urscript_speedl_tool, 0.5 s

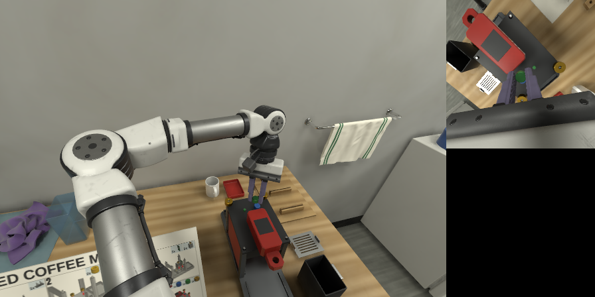R 93 434 385, -8 97 -24, -94 1 33, 18. Base. Camera 679, 0 57 82, 100 0 0

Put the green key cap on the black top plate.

speedl(in_tool([-0.020, 0.046, 0.070, 0.02, 0.00, -0.11]), a=5)
rq_move(255)
set_base([0.000, 0.000, 0.000])
